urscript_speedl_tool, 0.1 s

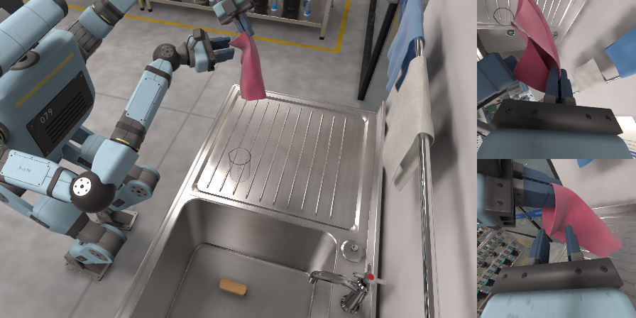R -29 551 877, 94 3 34, 31 35 -89, 29. L 27 503 878, 49 71 -51, 83 -56 3, 2. Camera 1831, 0 76 65, 100 0 0

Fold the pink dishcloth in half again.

speedl(in_tool([0.000, -0.002, 0.054, 0.00, 0.00, 0.00]), a=5) # right
rq_move(178) # right
speedl(in_tool([0.000, 0.000, 0.000, 0.00, 0.00, 0.00]), a=5) # left
rq_move(255) # left
